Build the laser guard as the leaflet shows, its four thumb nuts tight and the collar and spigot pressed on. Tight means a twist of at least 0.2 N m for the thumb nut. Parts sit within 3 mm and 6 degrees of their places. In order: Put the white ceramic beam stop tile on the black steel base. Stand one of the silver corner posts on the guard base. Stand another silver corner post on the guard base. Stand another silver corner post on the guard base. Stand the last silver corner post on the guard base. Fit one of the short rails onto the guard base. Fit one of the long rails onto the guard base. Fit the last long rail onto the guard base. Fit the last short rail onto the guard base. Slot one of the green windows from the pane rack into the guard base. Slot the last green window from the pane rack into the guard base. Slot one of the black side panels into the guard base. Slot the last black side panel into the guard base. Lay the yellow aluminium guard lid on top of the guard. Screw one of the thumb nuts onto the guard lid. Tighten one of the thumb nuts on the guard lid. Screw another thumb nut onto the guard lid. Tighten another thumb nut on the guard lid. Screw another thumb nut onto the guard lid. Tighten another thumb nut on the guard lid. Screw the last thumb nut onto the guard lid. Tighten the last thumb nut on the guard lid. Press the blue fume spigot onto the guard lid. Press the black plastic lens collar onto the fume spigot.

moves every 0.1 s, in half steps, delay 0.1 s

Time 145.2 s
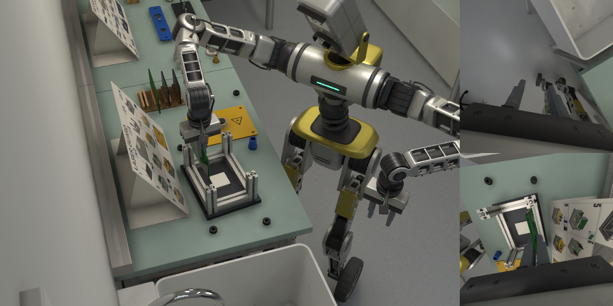C547 R478825548500600501408501461004e468761619 L604836494500600500417500556044e674775511

hold
hold
hold
R498510501498500501500
R500520500
R500528500
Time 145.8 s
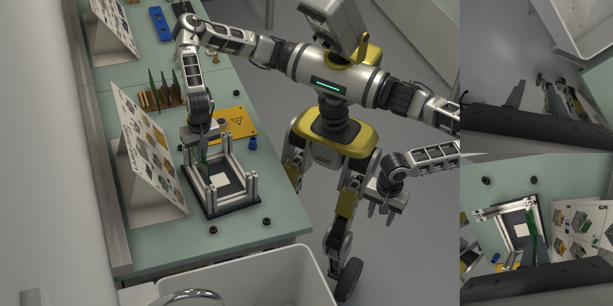C547 R477829548500600501408500461004e468760618 L604837494500600500417500556044e674775511

R500532500
R500550500
R500570500
R500578500e500512478
R500572500
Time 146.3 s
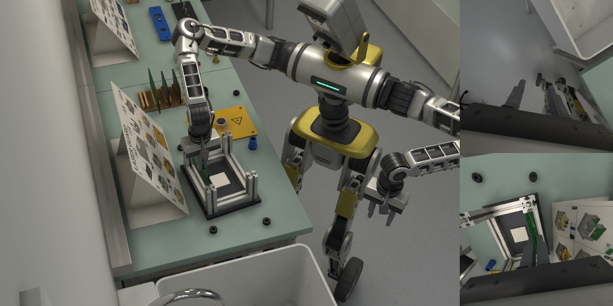C547 R477841548500600500408500461004e467764616 L604836494500600500417500556044e674775511

R500550500
R500530500
R498512501
hold
R501500502
